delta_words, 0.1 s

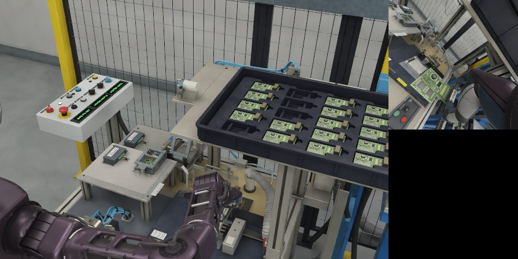R 82 847 821, 12 99 -3, 40 -2 91, 16, tips 14 19 91, 14 58 92, 5 38 53, -8 35 47, -19 36 42. Camera 1212, 0 57 82, 100 0 0

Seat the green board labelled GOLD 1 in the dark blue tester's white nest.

R left 1 down 51 near 3 close 15t501512495i502487494r500499501l500500500
